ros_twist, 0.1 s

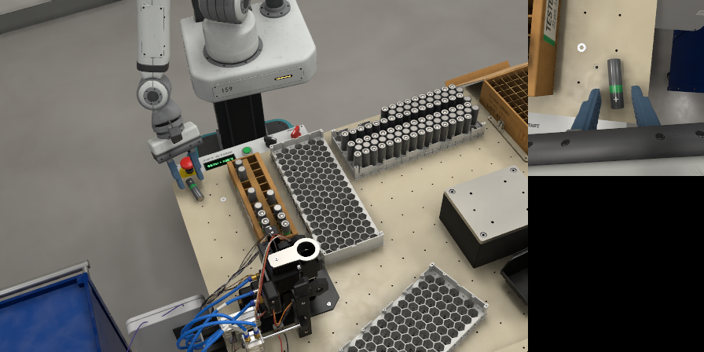R 488 -179 30, 41 13 -90, 30 -95 0, 38. Camera 1484 -107 1144, -65 6 -76, 21 97 -9

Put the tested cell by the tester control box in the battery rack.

twist: {linear: {x: -0.008, y: -0.003, z: -0.003}, angular: {x: 0.07, y: -0.36, z: -0.01}}
gripper: {position: 0.038}
